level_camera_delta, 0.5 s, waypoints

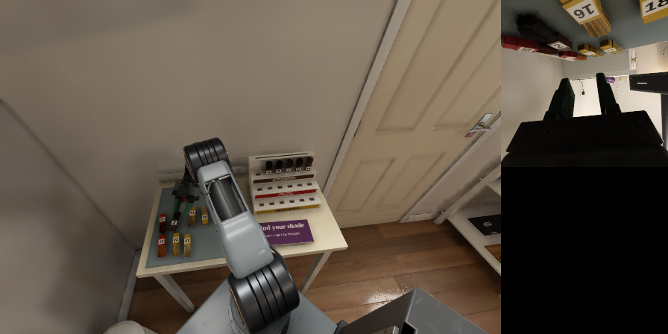R -274 691 462, -27 61 -74, 96 7 -28, 36. Base. Head -48 44. Camera 783, 0 70 72, 100 0 0

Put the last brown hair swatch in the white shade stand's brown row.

R455544499520466489500 B500500500
